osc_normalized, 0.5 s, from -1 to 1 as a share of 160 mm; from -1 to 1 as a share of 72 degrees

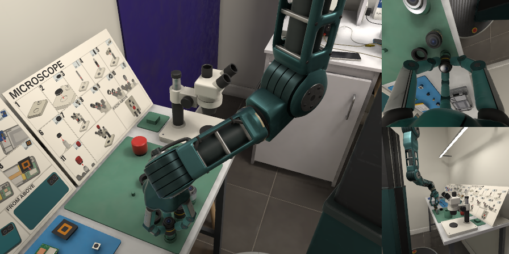R 200 193 59, 0 0 -100, -85 53 0, 24, tips 0 -20 152, 17 10 151, -18 10 152. Base. Camera -138 462 677, 55 -55 -63, -72 -69 -1

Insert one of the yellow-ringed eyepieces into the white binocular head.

[0.204, -0.122, 0.477, 0.030, -0.056, -0.146, 0.88, 0.000, 0.032, -0.022, -0.035, -0.019, -0.031, 0.035, -0.025, -0.034, 0.000, 0.000, 0.000]
